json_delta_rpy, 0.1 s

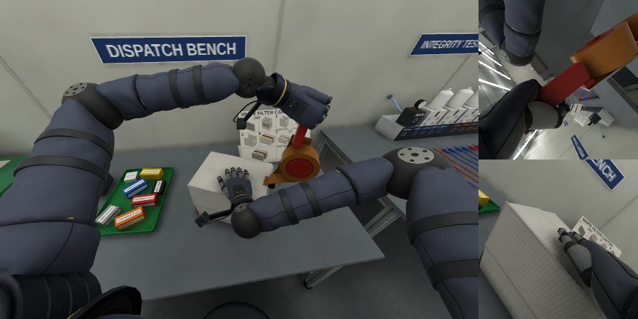R 447 138 938, 33 15 -93, 84 40 36, 24, tips 55 104 74, 26 139 101, 5 147 109, -19 140 102, -39 123 85. L 571 -64 1220, 83 -47 -29, 55 79 28, 0, tips 36 -62 103, 20 -35 73, 6 -34 71, -9 -30 67, -21 -29 64. Base. Head 16 42. Camera 130 25 1413, 72 21 -67, 28 -96 0

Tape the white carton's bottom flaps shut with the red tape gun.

{"right": {"position": {"x": -18.0, "y": -0.5, "z": 1.2}, "grip": 0.22, "index": {"index_x": -0.5, "index_y": 1.9, "index_z": -2.4}, "middle": {"middle_x": -1.2, "middle_y": -2.3, "middle_z": 2.2}, "ring": {"ring_x": 1.5, "ring_y": 3.4, "ring_z": -3.4}}}
